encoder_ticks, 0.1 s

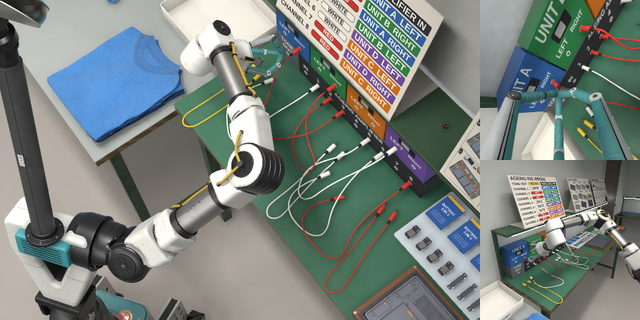R joints -18 136 51 96 -106 78 82, 766 -359 138, 61 -47 -64, -51 39 -77, 0, tips 0 -9 196, 3 -2 196, -4 -1 197. Torso joints 119. Base. Camera -341 -785 1829, 41 22 -89, 33 -94 -9
1838,3591,2627,3140,845,2941,2983,0,0,-9,196,3,-2,196,-4,-1,197,119,0,0,2048

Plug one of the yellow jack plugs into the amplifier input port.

1861,3579,2633,3253,843,2935,3024,14,0,-14,200,12,7,200,-12,6,200,119,0,0,2048
